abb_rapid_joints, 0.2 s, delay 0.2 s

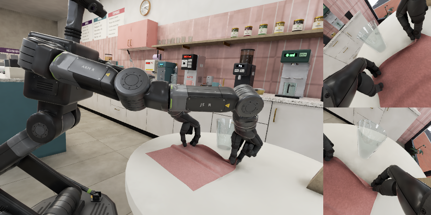R joints 82 17 -35 23 60 -75 -40, 698 -269 23, -21 0 -98, 79 59 -17, 0, tips 14 41 126, 25 48 125, 6 52 127, -10 43 56, -22 42 51. L joints 86 -14 -92 58 41 -90 100, 574 -127 15, 3 1 -100, -91 -42 -3, 22, tips 15 -27 124, 24 -64 125, 6 -65 125, -10 -41 64, -21 -40 58. Torso joints 190. Camera 425 -795 279, 4 98 -18, 100 -3 7
T_ROB_R: MoveAbsJ [82.0,17.3,-34.6,22.9,60.4,-75.4,-40.0], vmax, fine, tool0;
T_ROB_R: g_MoveTo 0.0;
T_ROB_R: Set_thumb [14.3,41.5,125.7];
T_ROB_R: Set_index [25.2,47.6,124.9];
T_ROB_R: Set_middle [6.4,51.8,126.6];
T_ROB_R: Set_ring [-9.9,43.1,56.0];
T_ROB_R: Set_little [-21.8,42.0,50.8];
T_ROB_L: MoveAbsJ [86.0,-14.2,-92.3,57.9,40.7,-90.3,99.9], vmax, fine, tool0;
T_ROB_L: g_MoveTo 22.4;
T_ROB_L: Set_thumb [15.0,-27.1,123.9];
T_ROB_L: Set_index [23.6,-64.2,125.2];
T_ROB_L: Set_middle [6.0,-64.7,125.2];
T_ROB_L: Set_ring [-9.6,-40.7,64.1];
T_ROB_L: Set_little [-21.4,-39.6,57.8];
Set_torso [190.4];

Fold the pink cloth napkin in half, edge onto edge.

T_ROB_R: MoveAbsJ [80.7,18.3,-33.8,25.4,61.1,-74.9,-39.9], vmax, fine, tool0;
T_ROB_R: g_MoveTo 0.6;
T_ROB_R: Set_thumb [16.3,55.4,121.1];
T_ROB_R: Set_index [22.5,43.5,123.4];
T_ROB_R: Set_middle [6.0,45.6,122.7];
T_ROB_R: Set_ring [-9.9,42.7,56.9];
T_ROB_R: Set_little [-21.4,42.0,50.7];
T_ROB_L: g_MoveTo 23.2;
T_ROB_L: Set_thumb [15.0,-26.6,124.4];
T_ROB_L: Set_middle [6.0,-65.4,125.3];
T_ROB_L: Set_ring [-9.7,-40.8,63.8];
T_ROB_L: Set_little [-21.1,-39.6,57.8];
